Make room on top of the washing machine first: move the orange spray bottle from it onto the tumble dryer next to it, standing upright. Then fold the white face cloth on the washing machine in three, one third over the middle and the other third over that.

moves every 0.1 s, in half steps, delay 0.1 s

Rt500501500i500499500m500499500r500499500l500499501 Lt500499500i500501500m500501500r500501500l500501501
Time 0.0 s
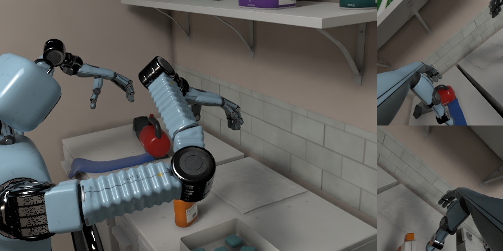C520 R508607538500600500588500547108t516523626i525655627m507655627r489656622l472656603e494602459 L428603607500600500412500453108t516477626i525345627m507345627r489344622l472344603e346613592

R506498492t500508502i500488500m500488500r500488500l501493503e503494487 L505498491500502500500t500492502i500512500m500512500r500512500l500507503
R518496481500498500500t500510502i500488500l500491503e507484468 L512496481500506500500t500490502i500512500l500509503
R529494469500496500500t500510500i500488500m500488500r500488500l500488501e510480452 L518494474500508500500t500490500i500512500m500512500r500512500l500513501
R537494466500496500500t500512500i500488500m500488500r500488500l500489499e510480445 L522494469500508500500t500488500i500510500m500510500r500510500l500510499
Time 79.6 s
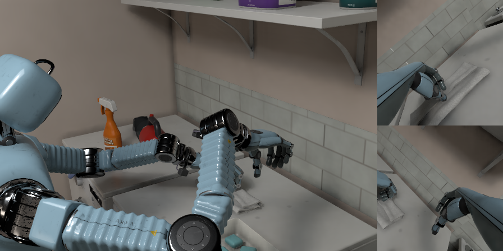C520 R540624511508599508573489568044t516559628i525619628m506619627r489620622l472623606e494616415 L520667563512599504406512470010t516424627i525398628m507398627r489397623l473394606e410646577

L500502500
L500504500
hold
Lm499500500
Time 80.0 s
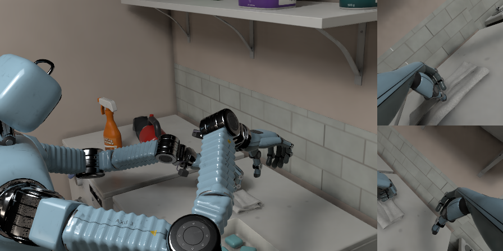C520 R540624511508599508573489568044t516559628i525619628m506619627r489620622l472623606e494616415 L520667563512599504406512470010t516424627i525398627m507398627r489397623l473394606e410646577

L500502500i500501500
hold
hold
hold
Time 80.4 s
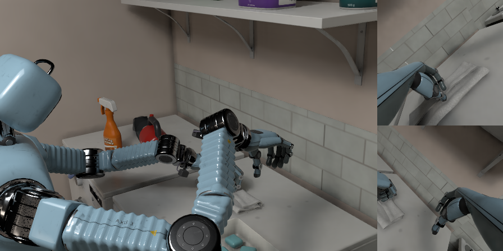C520 R540624511508599508573489568044t516559628i525619628m506619627r489620622l472623606e494616415 L520667563512599504406512470010t516424627i525398627m506398627r489397623l473394606e410646577

Lt500495499i500506500m500505500r500505500l500505500
hold
L499502502t500497500i500506500r500505500l500505500
Lt500504500i500506500m500504500r500505500l500505500
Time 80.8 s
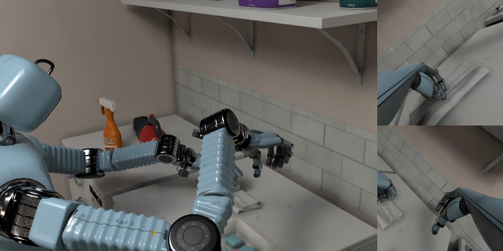C520 R540624511508599508573489568044t516559628i525619628m506619627r489620622l472623606e494616415 L520667563512599504406512470002t516421626i525403628m506402627r489401623l473399606e410646577

Lt500495499i500506500m500504500r500505500l500505500
L498502499i499506500m500504500r500505500l500505500
Lt500501500m500504500r500505500l500505500
Lt500506500i499502499m500504500
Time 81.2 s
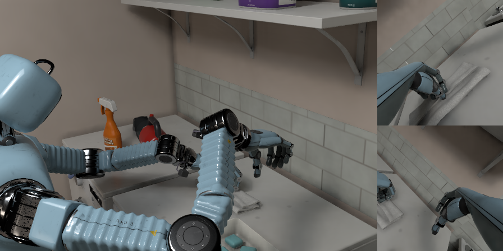C520 R540624511508599508573489568044t516559628i525619628m506619627r489620622l472623606e494616415 L520667563512599504406513470000t516419626i526408628m506406627r489407623l472405607e410646577

Lm500505500
Lt500495499i500502499m500499500
Lt500491499i500503500
Lt500491498i499503499m500498499
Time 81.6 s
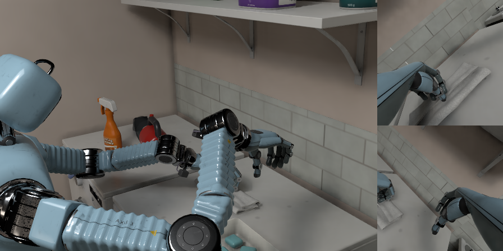C520 R540624511508599508573489568044t516559628i525619628m506619627r489620622l472623606e494616415 L520668563512599504406512470000t516422626i525410627m506408627r489410623l472407607e410646577

Li499503499m500501499
Lt501493498i499503499m500505500
Lt501493498
Lm500505499
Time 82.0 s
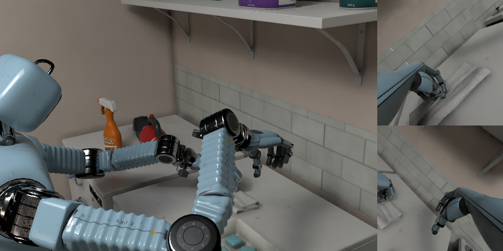C520 R540624511508599508573489568044t516559628i525619628m506619627r489620622l472623606e494616415 L520667563512599504406512470000t516416625i525411627m506408628r489410623l472407607e410646577

Lt500495498m500504499
hold
L499500502
L499494502
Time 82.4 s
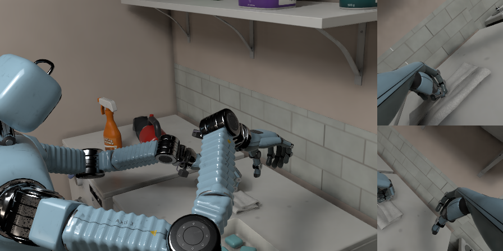C520 R540624511508599508573489568044t516559628i525619628m506619627r489620622l472623606e494616415 L520667563512599504406512470000t516415624i525411627m507409628r489410623l472407607e410646577

L497488500
L497482500
L497478500
L497478500
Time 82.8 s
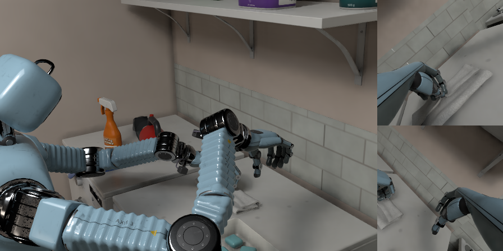C520 R540624511508599508573489568044t516559628i525619628m506619627r489620622l472623606e494616415 L520665564512599504406512470000t516415624i525411627m507409628r489410623l472407607e410645578

L496480502
L497484500
L497490500
hold
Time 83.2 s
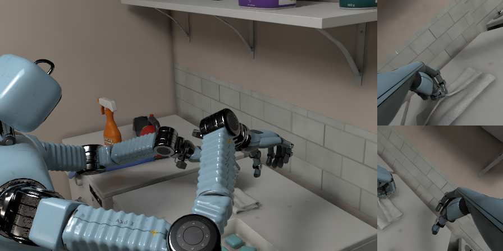C520 R540624511508599508573489568044t516559628i525619628m506619627r489620622l472623606e494616415 L519661564512599504406512470000t516415624i525411627m507409628r489410623l472407607e411643578

L500498500
hold
hold
hold
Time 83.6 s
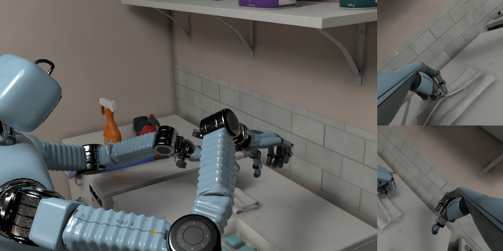C520 R540624511508599508573489568044t516559628i525619628m506619627r489620622l472623606e494616415 L519661564512599504406512470000t516415624i525411627m507409628r489410623l472407607e411643578

hold
L502496501
L503492502
L503488502
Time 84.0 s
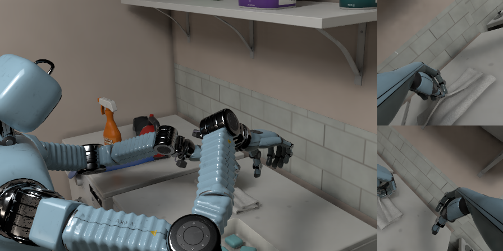C520 R540624511508599508573489568044t516559628i525619628m506619627r489620622l472623606e494616415 L520660564512599504406512470000t516415624i525411627m507409628r489410623l472407607e411643578

L503486502
L503484502502498501500
L503484502
L502484501
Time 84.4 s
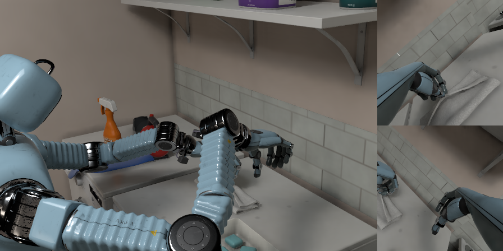C520 R540624511508599508573489568044t516559628i525619628m506619627r489620622l472623606e494616415 L520657565511599504406512469000t516415624i525411627m507410628r489410623l472407607e412641578

L499484502
L497484500
L496484499501500498500
L500500500500500500500
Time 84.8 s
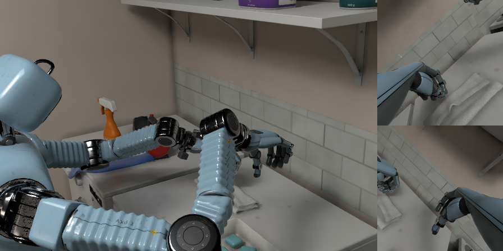C520 R540624511508599508573489568044t516559628i525619628m506619627r489620622l472623606e494616415 L520654565511599504406512469000t516414624i525411627m507410627r489410623l472407607e413639579

Lt501499500i499500500m500498500r500497500l500498500
Li500498500m500497500r500496500l500496500
hold
Lt501500500i500498500
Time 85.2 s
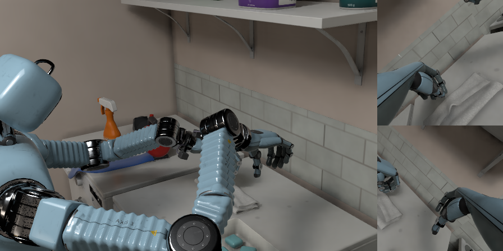C520 R540624511508599508573489568044t516559628i525619628m506619627r489620622l472623606e494616415 L520654565511599504406512469000t516414624i525408627m507408628r489406623l472404607e413640579

hold
hold
L497502498501500498500t500496499i499503499m500501499
L495504496501500496500t500499500i500500499m500498500r500497500l500497500
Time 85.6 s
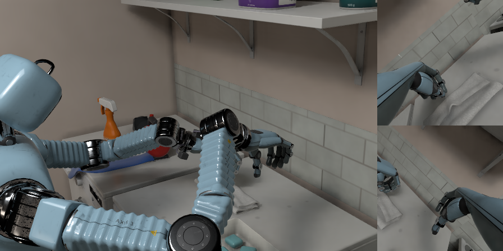C520 R540624511508599508573489568044t516559628i525619628m506619627r489620622l472623606e494616415 L520655565512599505406512469000t517414624i525407627m507408627r489406623l472404607e413640579

L495504496501500496500t500507502i501490500m500491500r500490500l500490500
L497504498502500494500t500516503i501482500m500488500r500484500l500487501
L497508498502500494500t500518502i500484500m500485500r500485500l501487500
L497510498501500493500i499490500m500488500l500490499
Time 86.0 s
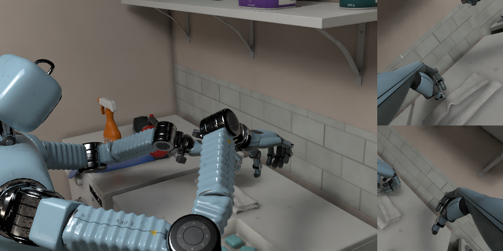C520 R540624511508599508573489568044t516559628i525619628m506619627r489620622l472623606e494616415 L520656564516599506406517469017t516427627i525392627m507395627r489391623l472390607e411642579

L497510498501500493500t500507501
L495510496502502494500t499505500
L495510496502500494500
L497514498502500494500t500498498
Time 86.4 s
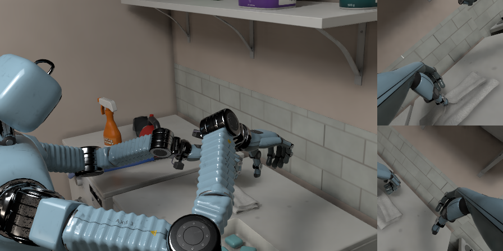C520 R540624511508599508573489568044t516559628i525619628m506619627r489620622l472623606e494616415 L519658564521598507407522470033t515437629i524388627m507388627r489387623l472384606e408646578

L498514496501500496500t501497498
L500514497501500496500
L500516500501500496500
L499518502501500496500
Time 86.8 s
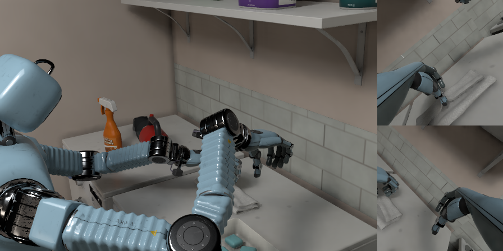C520 R540624511508599508573489568044t516559628i525619628m506619627r489620622l472623606e494616415 L519661563524597508408525470030t516434627i524388627m507388627r489387623l472384606e407648578

L500516500
L500512500501500498500
L502508501501500498500
L502506501
